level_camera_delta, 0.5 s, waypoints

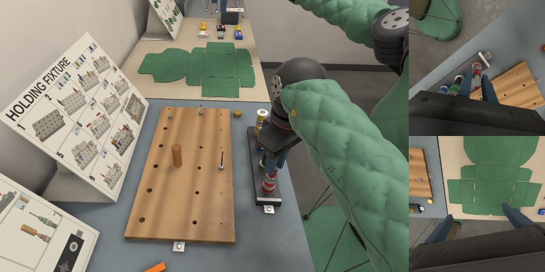R 53 243 984, 0 100 0, -22 0 98, 110. L 161 421 365, 0 100 0, -79 0 -61, 21. Base. Camera 516, 0 67 74, 100 -1 0

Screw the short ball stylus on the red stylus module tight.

R500500500 L500498501500374500500 B500500500
